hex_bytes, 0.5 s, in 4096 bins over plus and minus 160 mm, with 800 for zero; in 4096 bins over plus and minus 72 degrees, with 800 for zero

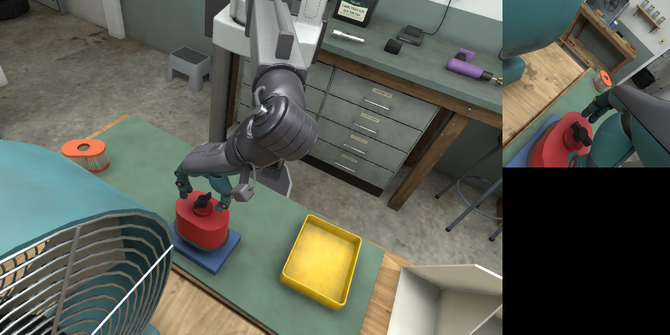R -30 449 353, 0 100 0, -91 0 41, 54, tips 15 13 122, 23 82 123, 6 82 123, -9 31 78, -18 32 70. Camera 610, 9 71 70, 99 -13 0

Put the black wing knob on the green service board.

8008008008008008009288018328008007AA8007FF798800800800800800800800
